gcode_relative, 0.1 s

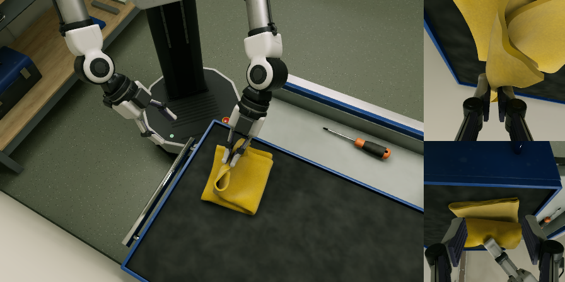R 643 -146 1075, 36 46 -81, -79 62 0, 60. L 761 -13 1054, 39 -50 -77, 66 74 -14, 7. Camera 1087 -117 1766, -47 9 -88, 28 96 -5

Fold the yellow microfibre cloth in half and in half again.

T2 G91 G1 X-1.3 Y-2.0 Z-4.0 A0.0 B0.2 C-0.5 S4.1
